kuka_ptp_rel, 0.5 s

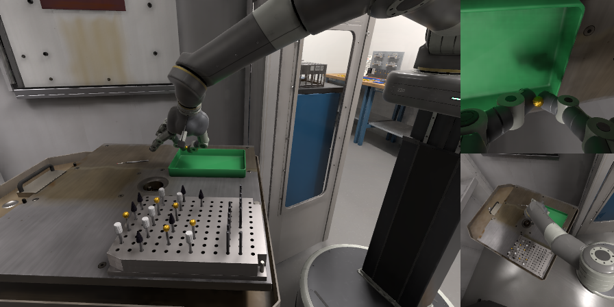R joints -18 79 -61 82 31 47 -21, 652 -344 63, -4 -55 -83, 88 -42 24, 0, tips 0 -13 175, 30 99 175, 0 10 177, -30 98 175. Torso joints 856. Base. Camera 806 362 359, -36 -84 -41, -92 40 0

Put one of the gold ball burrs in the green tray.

PTP_REL {A1 -1.58, A2 4.88, A3 -1.64, A4 -1.85, A5 -1.09, A6 0.58, A7 4.81}
GRIP(0.6)
SET_thumb({thumb_x 0.0, thumb_y -3.6, thumb_z 1.4})
SET_middle({middle_x 0.0, middle_y 7.2, middle_z 3.7})
